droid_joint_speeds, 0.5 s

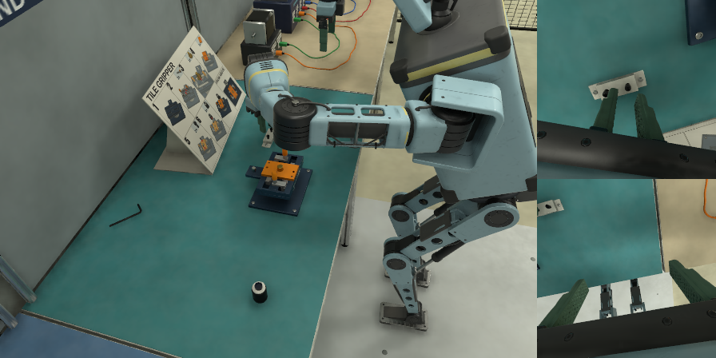R joints 139 36 -82 112 -65 103 -101, 409 -139 256, 0 0 -100, 0 -100 0, 110. L joints 121 20 -97 84 94 -86 33, 550 81 61, 0 1 -100, 50 86 1, 24. Torso joints 401. Base. Camera 176 1073 880, 26 -66 -70, -95 -30 -7

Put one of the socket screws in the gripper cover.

[0.00, 0.00, 0.00, 0.00, 0.00, 0.00, 0.00, 0.00, -0.10, 0.03, -0.03, 0.02, -0.09, 0.09, 0.00, 0.78, 0.000, 0.000, 0.000, 0.000]
